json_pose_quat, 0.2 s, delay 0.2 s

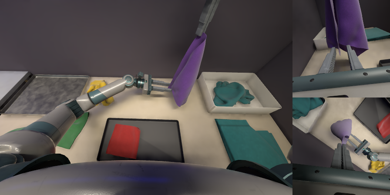R 574 -196 488, 1 0 -100, -50 87 0, 2. L 565 -130 159, 0 -98 -18, -100 0 0, 35. Base. Camera 128 2 677, 56 2 -83, 3 -100 0
{"right": {"position": [0.574, -0.196, 0.488], "rotation": [0.003, -0.256, 0.967, -0.001], "gripper": 0.002}, "left": {"position": [0.565, -0.130, 0.159], "rotation": [0.454, 0.542, -0.544, 0.452], "gripper": 0.035}, "base": [0.000, 0.000, 0.000]}

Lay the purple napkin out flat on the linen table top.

{"right": {"rotation": [0.002, -0.256, 0.967, -0.001], "gripper": 0.003}, "left": {"position": [0.570, -0.144, 0.155], "gripper": 0.026}}
